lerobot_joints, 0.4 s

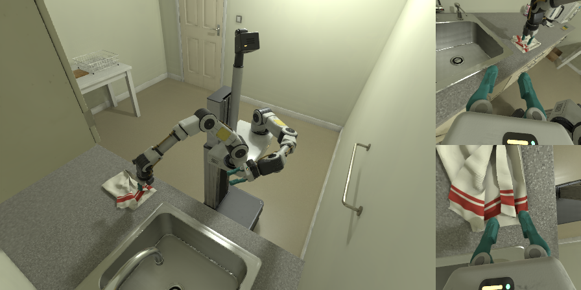R joints 131 33 14 86 153 -57 75, -229 -583 976, -28 0 -96, 0 100 0, 34. L joints -32 84 103 59 143 -59 -56, 156 -417 1113, -72 -60 -35, -65 76 4, 36. Torso joints 621. Camera 415 -995 1837, -38 66 -65, 85 52 3
{"right_j1.pos": 130.8, "right_j2.pos": 33.1, "right_j3.pos": 14.4, "right_j4.pos": 85.8, "right_j5.pos": 153.3, "right_j6.pos": -56.7, "right_j7.pos": 74.5, "right_grip.pos": 47, "left_j1.pos": -32.5, "left_j2.pos": 84.4, "left_j3.pos": 103.2, "left_j4.pos": 58.6, "left_j5.pos": 143.3, "left_j6.pos": -58.8, "left_j7.pos": -56.1, "left_grip.pos": 50, "t1.pos": 621.0}

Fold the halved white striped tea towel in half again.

{"right_j1.pos": 130.7, "right_j2.pos": 36.5, "right_j3.pos": 12.5, "right_j4.pos": 87.4, "right_j5.pos": 152.4, "right_j6.pos": -51.6, "right_j7.pos": 75.2, "right_grip.pos": 79, "left_j1.pos": -32.5, "left_j2.pos": 84.4, "left_j3.pos": 103.2, "left_j4.pos": 58.6, "left_j5.pos": 143.3, "left_j6.pos": -58.8, "left_j7.pos": -56.1, "left_grip.pos": 50, "t1.pos": 621.0}
